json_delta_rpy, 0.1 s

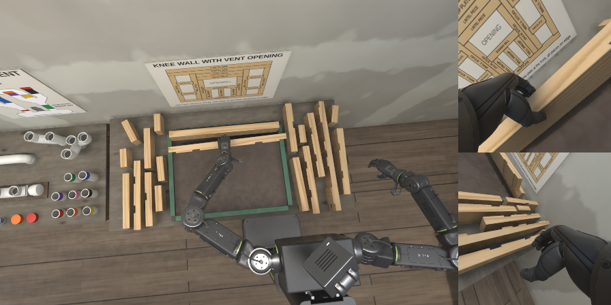R 384 -417 251, 0 -1 -100, 88 47 0, 48, tips 13 9 104, 18 70 105, 4 70 105, -10 70 102, -23 72 92. L 618 285 161, 24 -5 -97, -97 5 -25, 32, tips 12 -16 104, 17 -61 105, 3 -61 105, -11 -60 102, -24 -59 92. Base. Camera 301 303 1460, 20 -2 -98, -10 -100 0

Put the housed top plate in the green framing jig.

{"left": {"position": {"x": 0.3, "y": 0.4, "z": -5.4}, "grip": 0.21}}
